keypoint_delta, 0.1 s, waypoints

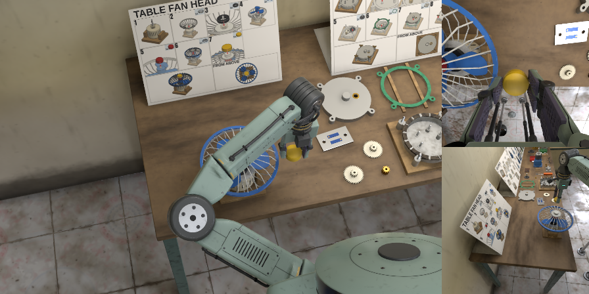R 165 1318 713, 0 100 0, 97 0 23, 42. Base. Camera 1488, -1 88 48, 100 2 0

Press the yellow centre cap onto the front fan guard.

R476480500507499502491499498 B501500500
